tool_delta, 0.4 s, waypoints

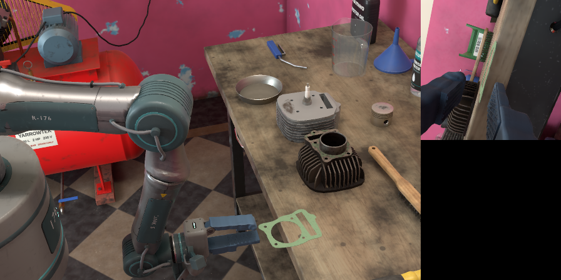R 23 887 828, 99 1 16, -1 100 0, 30. Camera 879, -5 60 80, 100 8 0

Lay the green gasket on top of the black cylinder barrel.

R500500529500500500500
